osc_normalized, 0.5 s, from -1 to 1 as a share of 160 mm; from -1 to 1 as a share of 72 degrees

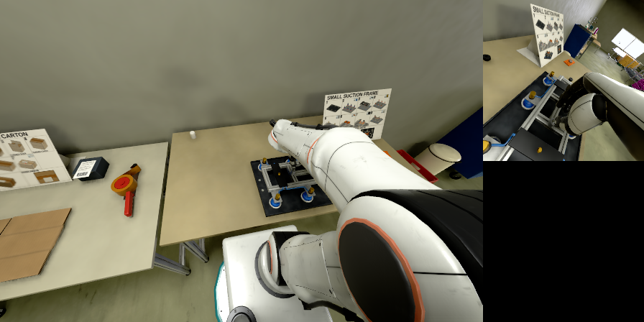R 411 -198 148, 10 -4 -99, 9 -99 5, 19, tips 21 46 177, 34 87 178, 9 85 178, -15 60 81, -32 59 74. Base. Camera 15 142 725, 62 -12 -78, -19 -98 0

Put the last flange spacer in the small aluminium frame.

[0.104, -0.605, 0.107, 0.007, 0.028, 0.224, 0.52, -0.001, -0.035, -0.004, 0.000, 0.034, 0.000, 0.000, 0.046, -0.001, 0.004, -0.016, 0.050, 0.006, -0.011, 0.053, 0.000, -0.002, 0.000]
